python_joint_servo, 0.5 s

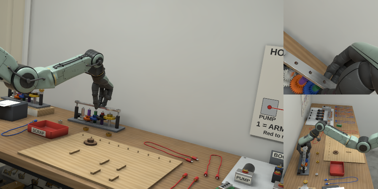R joints 12 47 64 12 -76 -18, 842 -101 106, -1 1 -100, 99 12 0, 18, tips 19 37 148, 30 74 150, 9 75 150, -13 52 68. Torso joints 641. Base. Camera -389 -1023 439, 86 48 -17, 50 -86 12
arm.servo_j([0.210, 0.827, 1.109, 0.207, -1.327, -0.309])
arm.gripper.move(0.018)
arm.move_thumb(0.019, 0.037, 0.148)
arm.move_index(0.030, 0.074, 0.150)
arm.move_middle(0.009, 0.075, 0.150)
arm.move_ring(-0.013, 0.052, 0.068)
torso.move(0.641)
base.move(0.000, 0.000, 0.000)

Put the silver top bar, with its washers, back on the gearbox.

arm.servo_j([0.210, 0.820, 1.081, 0.208, -1.291, -0.316])
arm.gripper.move(0.004)
arm.move_thumb(0.022, 0.061, 0.140)
arm.move_index(0.029, 0.062, 0.145)
arm.move_middle(0.007, 0.063, 0.145)
arm.move_ring(-0.013, 0.051, 0.068)
